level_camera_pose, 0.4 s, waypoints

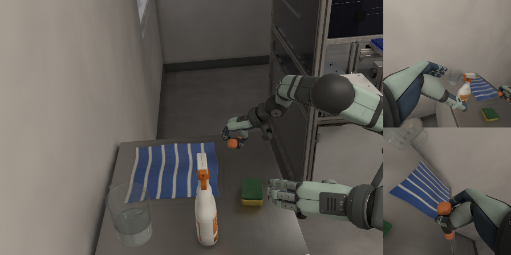R 76 708 995, -19 97 12, -93 -22 29, 21, tips 13 18 104, 14 49 104, 3 55 105, -11 53 102. L 157 461 512, -14 49 86, 99 11 9, 81, tips 13 10 103, 18 -89 104, 3 -89 105, -11 -90 102. Camera 838, -4 54 84, 100 8 0
R519677499481597512407478529021t500500500i500500500m500500500r500500500 L539615378486549586599511509081t500500500i500500500m500500500r500500500

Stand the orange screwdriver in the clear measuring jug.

R508657490471595488408476532007t501535485i503484493m501488495r501496499
